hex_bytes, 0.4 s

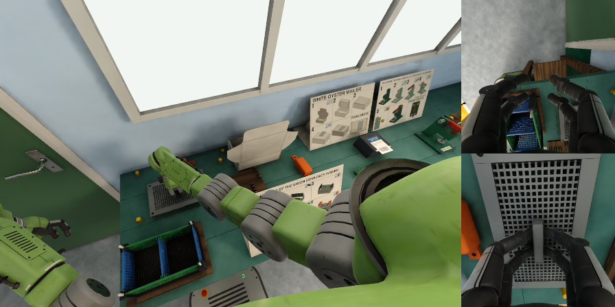R -252 814 390, 0 100 0, 33 0 -94, 10, tips 19 -13 146, 18 14 146, -18 14 146, -18 -13 146. L -552 648 121, 0 100 0, -16 0 99, 34, tips 19 25 147, 18 -25 147, -18 -25 147, -18 25 147. Base. Head -20 53. Camera 1657, 0 80 59, 100 0 0

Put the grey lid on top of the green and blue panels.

75E9BE3A6800800800FFF7FF83E7D98007A27B380079F7B68008697A9800800800800800800BA1800800800800800800800800800800800800800800800800800
